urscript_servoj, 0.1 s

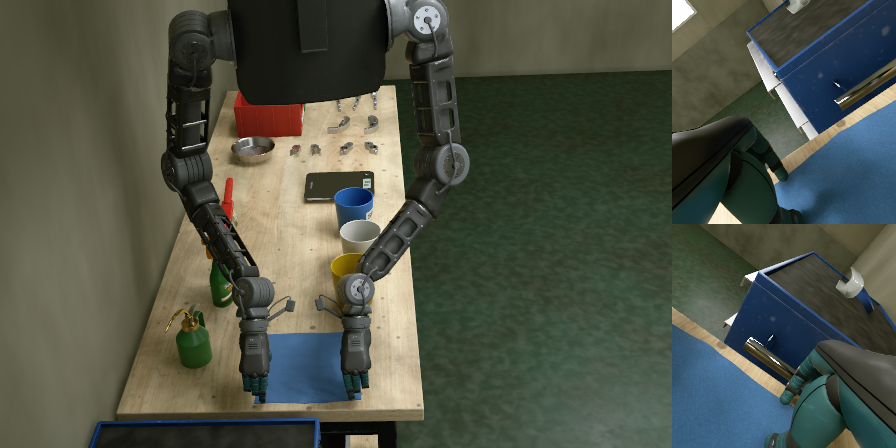R joints -12 13 -25 80 -28 -37 57, 385 -190 15, 0 0 -100, 99 -16 0, 21, tips 14 20 124, 15 69 125, 6 44 74, -10 40 66. L joints 15 9 -66 62 -20 -42 72, 416 4 15, 0 0 -100, -99 16 0, 21, tips 14 -20 125, 15 -68 125, 6 -43 74, -10 -40 66. Torso joints 738. Base. Camera 1765 -173 1300, -84 10 -53, 15 99 -5
servoj([-0.2046, 0.2237, -0.4416, 1.3881, -0.4818, -0.6377, 0.9951]) # right
rq_move(198) # right
set_thumb([0.014, 0.020, 0.124]) # right
set_index([0.015, 0.069, 0.125]) # right
set_middle([0.006, 0.044, 0.074]) # right
set_ring([-0.010, 0.040, 0.066]) # right
servoj([0.2675, 0.1644, -1.1540, 1.0906, -0.3458, -0.7290, 1.2502]) # left
rq_move(199) # left
set_thumb([0.014, -0.020, 0.125]) # left
set_index([0.015, -0.068, 0.125]) # left
set_middle([0.006, -0.043, 0.074]) # left
set_ring([-0.010, -0.040, 0.066]) # left
set_torso([0.738])
set_base([0.000, 0.000, 0.0000])

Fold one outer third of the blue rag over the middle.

servoj([-0.2005, 0.2192, -0.4390, 1.3735, -0.4935, -0.6279, 1.0020]) # right
rq_move(240) # right
set_thumb([0.016, 0.033, 0.122]) # right
set_index([0.017, 0.058, 0.123]) # right
set_middle([0.006, 0.044, 0.071]) # right
set_ring([-0.010, 0.040, 0.063]) # right
servoj([0.2687, 0.1620, -1.1531, 1.0785, -0.3482, -0.7233, 1.2521]) # left
rq_move(238) # left
set_thumb([0.016, -0.033, 0.123]) # left
set_index([0.016, -0.059, 0.123]) # left
set_middle([0.006, -0.043, 0.071]) # left
set_ring([-0.010, -0.040, 0.063]) # left
set_torso([0.737])
